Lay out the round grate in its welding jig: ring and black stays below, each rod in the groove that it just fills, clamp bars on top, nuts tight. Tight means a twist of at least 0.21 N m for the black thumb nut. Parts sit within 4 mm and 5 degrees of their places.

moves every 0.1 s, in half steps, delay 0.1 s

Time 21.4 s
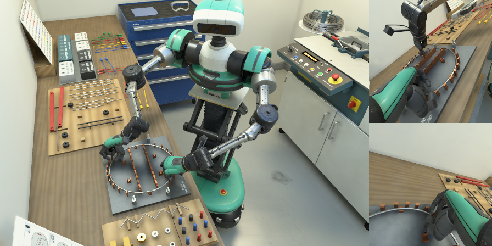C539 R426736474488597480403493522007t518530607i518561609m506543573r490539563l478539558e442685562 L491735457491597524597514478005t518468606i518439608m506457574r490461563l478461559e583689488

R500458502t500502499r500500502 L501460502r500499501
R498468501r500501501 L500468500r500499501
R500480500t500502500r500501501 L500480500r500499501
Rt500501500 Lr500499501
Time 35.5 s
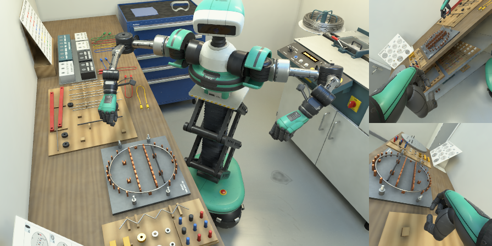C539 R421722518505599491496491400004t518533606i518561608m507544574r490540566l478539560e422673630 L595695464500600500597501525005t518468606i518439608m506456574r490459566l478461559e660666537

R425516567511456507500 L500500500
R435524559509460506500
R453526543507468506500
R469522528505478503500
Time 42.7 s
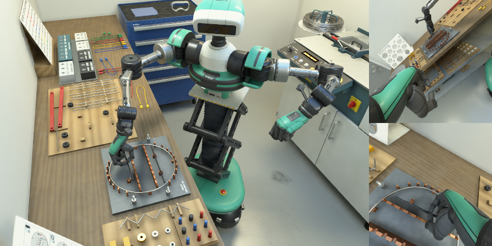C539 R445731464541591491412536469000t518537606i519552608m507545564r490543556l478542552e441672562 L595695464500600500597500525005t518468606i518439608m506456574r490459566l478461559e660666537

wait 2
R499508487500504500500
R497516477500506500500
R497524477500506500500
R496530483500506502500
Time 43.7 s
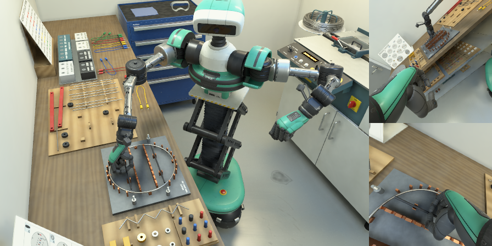C539 R444738459540591489411536473000t518537606i519552608m507545564r490543556l478542552e446676556 L595695464500600500597500525005t518468606i518439608m506456574r490459566l478461559e660666537

Rt500501500i500499499
R500500500t500499500i500501500
Rt500498500
Rt500497500i500502500
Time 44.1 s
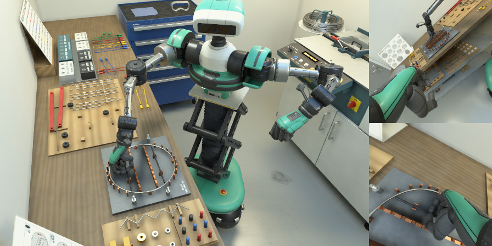C539 R444739459539591489410536473000t518536606i519553608m507545564r490543556l478542552e447677556 L595695464500600500597500525005t518468606i518439608m506456574r490459566l478461559e660666537

Rt500497500i500503500
Rt500496500i499506500m500500502r500499501l500499501
Rt500498501i499506500m500499505r500498504l500498503
Rt500500501m500498507l500499502
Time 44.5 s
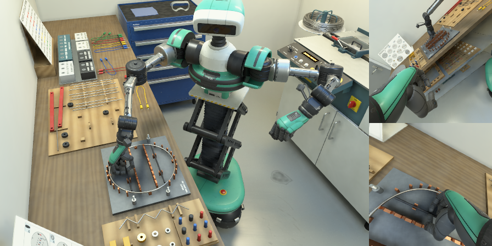C539 R444739459539591489410536473002t517533606i519556608m507545564r490543557l478542552e447676556 L595695464500600500597500525005t518468606i518439608m506456574r490459566l478461559e660666537

Rm500499507r500498504l501498505
Rt500501500m499500505r500499505
Rl500499504
Rm500500502r500501503l500500502
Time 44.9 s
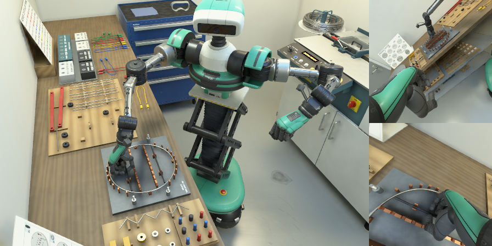C539 R444739459539591489410535473004t517533607i518561608m507543572r490540562l479539556e447676556 L595695464500600500597500525005t518468606i518439608m506456574r490459566l478461559e660666537

Rr500500502l500500502
Rm500500501
R500498500
R500484500
R500464502500498500500
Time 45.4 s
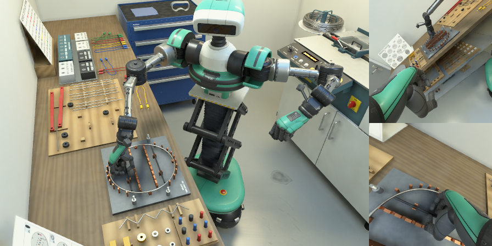C539 R444739459539591489410535473004t517533607i518561608m506543574r490540566l479539559e447676556 L595695464500600500597500525005t518468606i518439608m506456574r490459566l478461559e660666537

R495436511501486502500
R488418524501472506500
R476430552500464508500e444462555
R461460579502460511500e430474580
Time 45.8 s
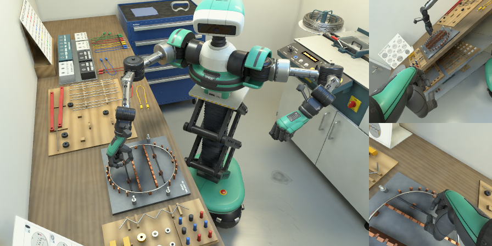C539 R442725462537593494414533461004t517533607i518561608m506543574r490540566l479539559e439669563 L596695464500600500597500525005t518468606i518439608m506456574r490459566l478461559e660666537

R451486595502460511500e430490599
R450494599500460508500e438500601
R452498602500460508500e447504605
R454502600500460510500e457506605
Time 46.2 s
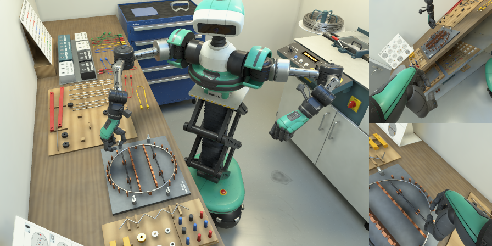C539 R433721480531595503424527440004t517533607i518561608m506543574r490540566l479539559e428668579 L595695464500600499597501525005t518468606i518439608m506456574r490459566l478461559e660666537

R453498598498460510500e468502612
R452502600498460508500
R452500602496460507500
R452502602496460507500
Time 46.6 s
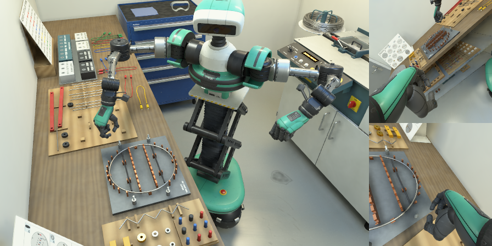C539 R423721501522597510443521420004t517533607i518561608m506543574r490540566l479539559e421669602 L595695464500600500597501525005t518468606i518439608m506456574r490459566l478461559e660666537

R452500600496460507500
R452500600496460507500
R452500600494460507500
R452500602494458507500
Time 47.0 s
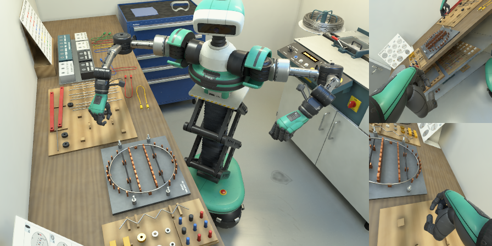C539 R411722526512599511472514405004t517533607i518561608m506543574r490540566l479539559e422671630 L595695464500600500597500525005t518468606i518439608m506456574r490459566l478461559e660666537

R452500602492458506500
R452500600492460506500
R452502600493460504500
R452506600493460504500e525504551
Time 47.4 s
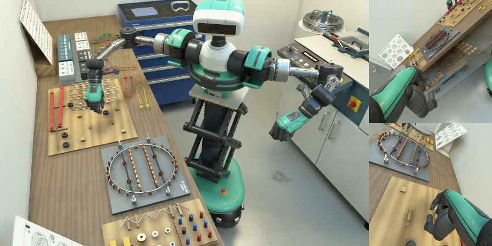C539 R401722544505600508497508400004t517533607i518561608m506543574r490540566l479539559e427671643 L595695464500600500597501525005t518468606i518439608m506456574r490459566l478461559e660666537

R453516596493462503500e521508542
R457524587493464503500e516508528
R467526564493470503500e509504514
R477526544496480501500
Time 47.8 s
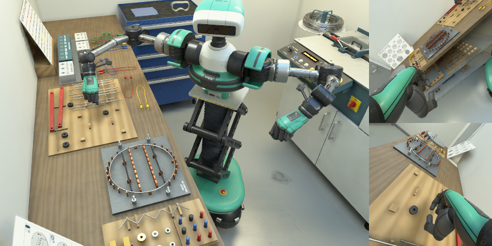C539 R391724565501600502525502403004t517533607i518561608m506543574r490540566l479539559e432672653 L595695464500600499597500525005t518468606i518439608m506456574r490459566l478461559e660667537

R488520526500488500500
R492512515500492500500
R496506507
R499504506
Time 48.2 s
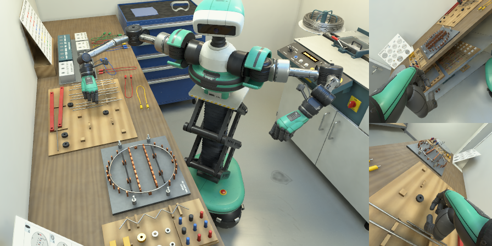C539 R388729571500600500535500406004t517533607i518561608m506543574r490540566l479539559e432672653 L595695464500600500597500525005t518468606i518439608m506456574r490459566l478461559e660667537

hold
hold
hold
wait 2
R497506512509502496500
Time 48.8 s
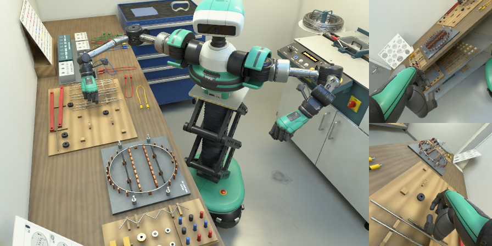C539 R388729572500600500536500407004t517533607i518561608m506543574r490540566l479539559e433672653 L595695464500600500597500525005t518468606i518439608m506456574r490459566l478461559e660667537

R496514526518504492500
R494522536525504487500
R493528537530504484500
R494534527527504488500
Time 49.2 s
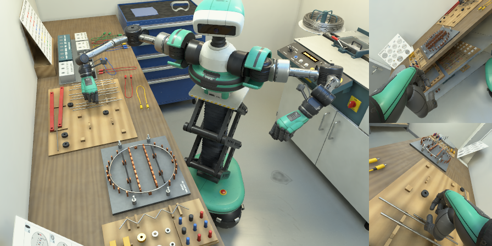C539 R387732577506599511534509406004t517533607i518561608m506543574r490540566l479539559e431672651 L595695464500600499597500525005t518468606i518439608m506456574r490459566l478461559e660667537

R496536516521504490500
R500530508512502494500
R500520502
R500512500
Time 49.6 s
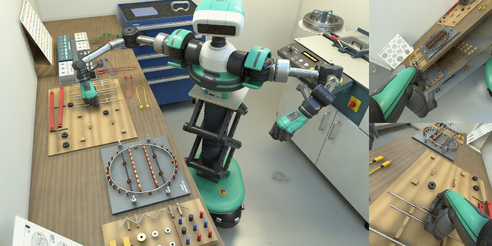C539 R387740582514595526533521408004t517533607i518561608m506543574r490540566l479539559e428673646 L595695464500600500597500525005t518468606i518439608m506456574r490459566l478461559e660667537

R500506500
hold
hold
Rt500502500i500497500
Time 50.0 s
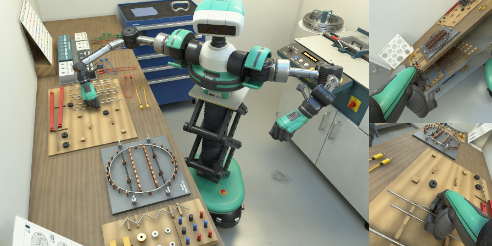C539 R387741582514595526533521408004t517533607i518561608m506543574r490540566l479539559e428673646 L595695464500600500597500525005t518468606i518439608m506456574r490459566l478461559e660667537

Rt500505500i500494500
hold
Ri501494500
Ri501494499
Rt500501500
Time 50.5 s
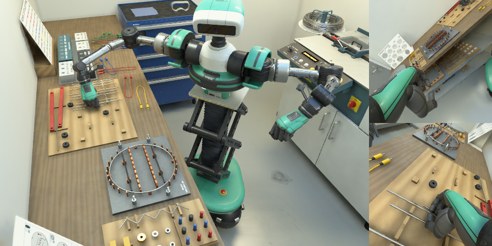C539 R387741582514595526533521408000t518538607i519555609m506543574r490540566l479539559e428673646 L595695464500600500597500525005t518468606i518439608m506456574r490459566l478461559e660667537

Rt500498499i500498498
Rt501501497i501497497m500500498r500501498l500500498
Rt501502497m500500497r500500497l501500497
Rt501504498i501496499m500500497
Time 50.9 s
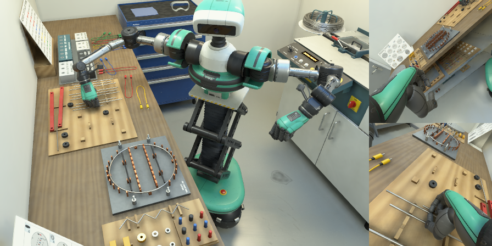C539 R387741582514595526533521408000t518536606i519553608m506543574r490540565l479539559e428673646 L595695464500600500597500525005t518468606i518439608m506456574r490459566l478461559e660667537

Rm500500497r500500497l501501497
Ri500497499m500500497r500500497
Rt500503499i500497498m500500497l500500498
R500498502m500500497r500500497l500500498
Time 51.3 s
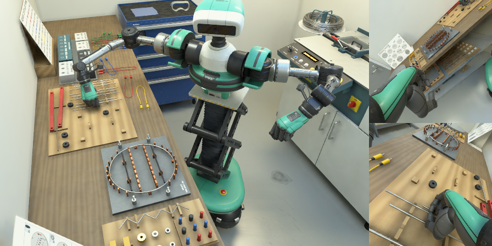C539 R387741582514596526533521408000t518537605i520552608m506544570r490540561l479540555e428673646 L595695464500600500597500525005t518468606i518439608m506456574r490459566l478461559e660667537

R500484502m500500497l500500498
R502464500
R506434493498500500500m500500497r499501498l500501499
R512412482496500499500
